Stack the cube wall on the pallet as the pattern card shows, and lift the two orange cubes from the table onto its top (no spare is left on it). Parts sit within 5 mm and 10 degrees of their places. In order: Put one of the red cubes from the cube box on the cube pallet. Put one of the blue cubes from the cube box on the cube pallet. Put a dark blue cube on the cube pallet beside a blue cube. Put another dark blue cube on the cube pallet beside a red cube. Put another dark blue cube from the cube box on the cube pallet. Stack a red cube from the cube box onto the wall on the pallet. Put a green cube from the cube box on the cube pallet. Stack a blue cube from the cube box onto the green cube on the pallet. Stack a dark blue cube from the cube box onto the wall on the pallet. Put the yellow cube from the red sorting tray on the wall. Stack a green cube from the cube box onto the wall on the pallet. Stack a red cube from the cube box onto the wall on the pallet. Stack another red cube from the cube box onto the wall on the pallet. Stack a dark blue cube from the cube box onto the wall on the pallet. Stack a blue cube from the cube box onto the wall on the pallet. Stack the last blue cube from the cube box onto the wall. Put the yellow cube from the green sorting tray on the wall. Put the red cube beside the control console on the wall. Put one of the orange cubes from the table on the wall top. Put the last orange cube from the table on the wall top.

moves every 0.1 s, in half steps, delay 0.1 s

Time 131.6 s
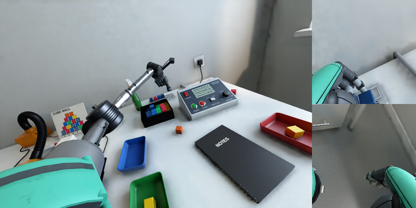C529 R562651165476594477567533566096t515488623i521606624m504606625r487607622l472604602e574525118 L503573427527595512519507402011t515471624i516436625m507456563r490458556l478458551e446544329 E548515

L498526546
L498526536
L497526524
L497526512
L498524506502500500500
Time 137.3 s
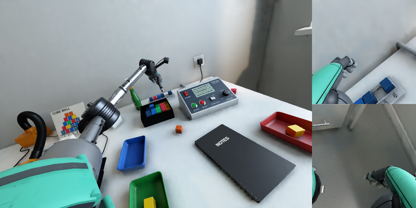C529 R562651165476594477567533566096t515488623i521606624m504606625r487607622l472604602e573524118 L493568424514599505502505400096t515536607i521371608m504373611r487377609l468378587e440541328 E548515

L498500494500504500500t500495505i500505505m500504505r501502504l503508508
L497500486500512502500t500488509i500511509m500512510r500509508l503511511
L493500472500520502500i500513510r500512509l502506507
L492496460500528504500t500490506i500507505m500506504r500506504l501503503
L488496449500532504500t500496504i500502501m500501500r500503502
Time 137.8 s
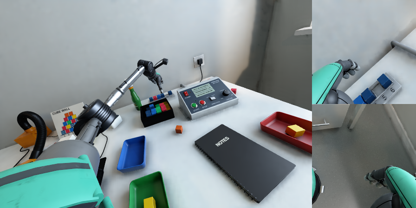C529 R562651165476594477567533566096t515488623i521606624m504606625r487607622l472604602e573524118 L491568419513599504490505401096t515525616i521382617m504382619r488383615l472386595e433541326 E548515

L488494447500536504500t500503498i500502500m500502500r500501501
L490496450498536504500t500507496i500503502m500503502
L490492452498536504500t500501498
L490492452500536504500t500497501
L488494449500536504500
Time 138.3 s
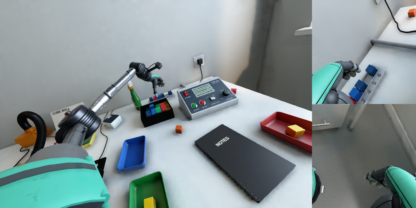C529 R561651165476594477567533566096t515488623i521606624m504606625r487607622l472604602e573524118 L488567407510600501460505408096t515525615i521385619m504385620r488384616l472387596e420540321 E548515

L488498449498534504500t500496503
L488498449498534504500t500497501i500502501m500501500
L488498449500536504500t500501500i500499500m500500499
L488496447500536504500t500499501i501500500m500500499
L488498449500536504500t501500500i500499499m500499500
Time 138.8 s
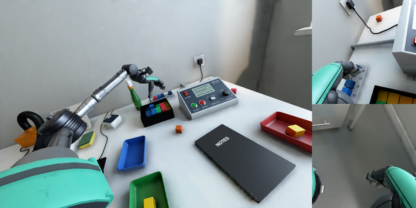C529 R562651165476594477567533566096t515488623i521606624m504606625r487607622l472604602e573524118 L485567394506600500434503425096t515523617i521385619m504385620r488384616l472387596e411538315 E548515

L490500452498534504500
L492502454498534504500t500499500
L494502454500534502500
L494504456500536502500
L492504456500536502500
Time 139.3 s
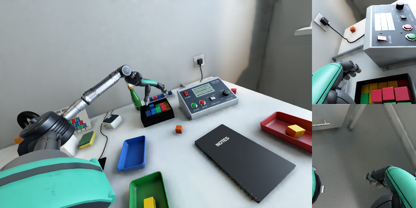C529 R562651165476594477567533566096t515488623i521606624m504606625r487607622l472604602e573524118 L482567382502600499415501448096t515521618i521385619m504384620r488384616l472387596e405535310 E548515

L492506456500536502500
L492506456502534502500
L494506456500534502500
L494508460500534502500
L493512468500528502500
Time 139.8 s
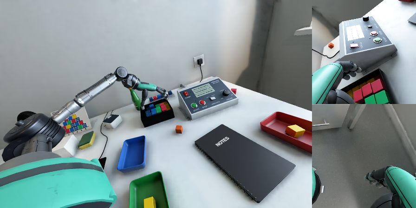C529 R562651165476594477567533566096t515488623i521606624m504606625r487607622l472604602e573524118 L480569372500600500403500476096t515521618i521385619m504384620r488384616l472387596e401533307 E548515

L495516482
L496518494
L500516498
L500510500
hold
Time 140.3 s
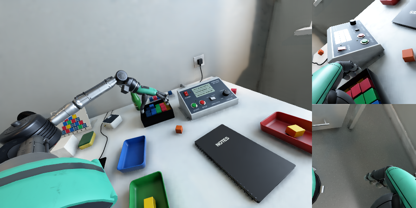C529 R562651165476594477567533566096t515488623i521606624m504606625r487607622l472604602e573524118 L479573369500600500402500482096t515521618i521385619m504384620r488384616l472387596e400532305 E548515

hold
hold
L500502498508500500500
L500506498516500501500e487498483
L498508496524498501500
L500510494530498501500
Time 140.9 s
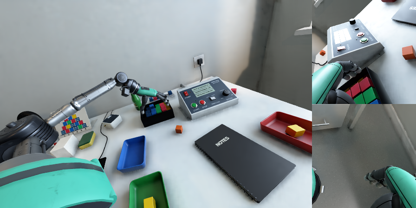C529 R561650164476594477567533566096t515488623i521606624m504606625r487607622l472604602e573524118 L479573369500600509402501481096t515521618i521385619m504384620r488384616l472387596e398532303 E548515

L498512494534500502500
L498512496534500502500
L498514498528500501500
L500516498522500501500
L500518498512500501500
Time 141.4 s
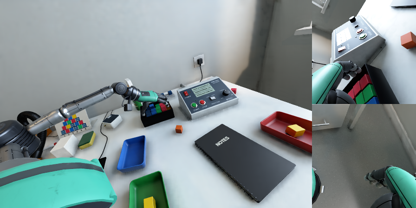C529 R561650164476594477567533566096t515488623i521606624m504606625r487607622l472604602e573524118 L479577369499594534402506482096t515521618i521385619m504384620r488384616l472387596e393528295 E548515

L500518498
L500514500
L500512502
hold
hold
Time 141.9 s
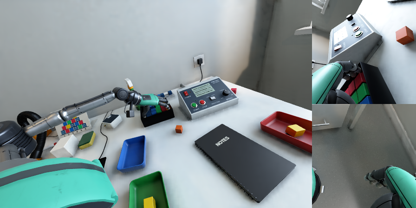C529 R561650164476594477567533566096t515488623i521606624m504606625r487607622l472604602e573524118 L479580369499593536402506482096t515521618i521385619m504384620r488384616l472387596e393528295 E548515

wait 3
L500498500t500495503i500505503m500506503r500506503l500505504
Lt500490506i500510506m500512505r500511505l500510507
L500496500t500490506i500511506m500512505r500512505
L500496500t500490504i500511504m500510503r500510503l500507504
Lt500498501i500502501m500497500r500503501
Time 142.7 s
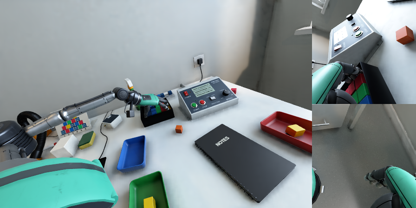C529 R561650164476594477567533566096t515488623i521606624m504606625r487607622l472604602e573524118 L479580369499593536402506482096t515515622i521392623m504394625r488395621l472396603e393528295 E548515

L500498500t500493502i500502501m500497499r500501500
Lt500487503i500503501m500498499
Lt500484504i500508503m500503500
Lt501486504i500509503
Lt501484505i500513504m500507502r500503500l500502501
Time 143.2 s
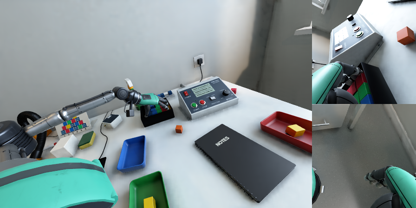C529 R561650165476594477567533566096t515488623i521606624m504606625r487607622l472604602e573524118 L479579369499593536402506482096t514513622i521391623m504391624r488397622l472399603e393528295 E548515

Lt502485505
hold
hold
Lt500485504
hold
hold
hold
hold
Lt501486504
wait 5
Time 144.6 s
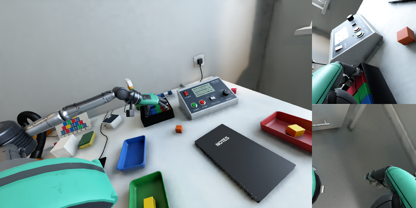C529 R561650165476594477567533566096t515488623i521606624m504606625r487607622l472604602e573524118 L479579369499593536402506482096t515512623i520392623m504393625r488400622l472400604e393528295 E548515

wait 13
Li499512504
hold
hold
Lt500487503i500512504
hold
hold
hold
hold
hold
hold
hold
hold
hold
hold
hold
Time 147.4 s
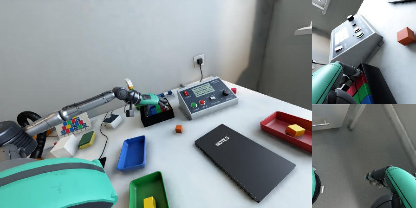C529 R561650165476594477567533566096t515488623i521606624m504606625r487607622l472604602e573524118 L479579369500593536402507482096t515512623i520393624m504394625r488400622l472400604e393528295 E548515

hold
hold
L500502502
Li501511504
hold
Lt499486503
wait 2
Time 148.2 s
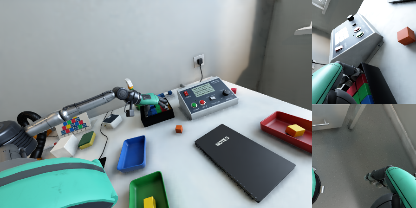C529 R561650165476594477567533566096t515488623i521606624m504606625r487607622l472604602e573524118 L479579370500593536402507482096t514511623i521393624m504394625r488400622l472400604e393528295 E548515

Lt500487503
hold
hold
hold
Li500511503
Lt501487503
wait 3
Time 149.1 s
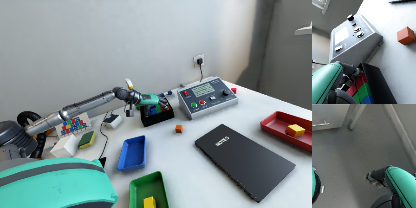C529 R561650165476594477567533566096t515488623i521606624m504606625r487607622l472604602e573524118 L479579370499593536402506482096t515511623i521394624m504394625r488400622l472400604e393528295 E548515

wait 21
Li499511503
hold
hold
Li500511503
hold
hold
hold
hold
Lt500487503
hold
hold
hold
hold
hold
Lt500484504i500512504m500505501
Lt500477504i500516504m500507501
Lt500476505
Li500517505
L500500500m500508501
